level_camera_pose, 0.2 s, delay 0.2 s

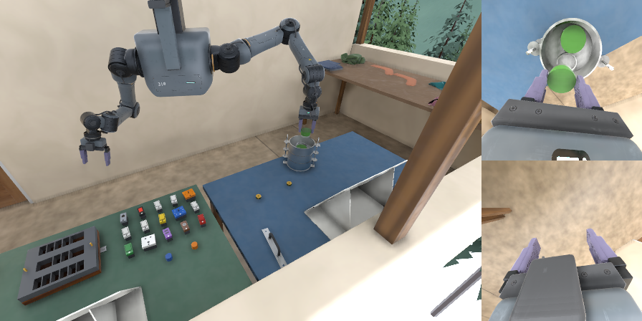R -723 685 923, -17 97 -18, -98 -18 -5, 94. L 326 628 1088, 1 100 0, -97 1 25, 53. Base. Camera 835, -2 60 80, 100 3 0
R319671481483597482402482495094 L582657522501600500403501525053 B500500500

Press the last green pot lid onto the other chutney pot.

L578658522500600500403500525043
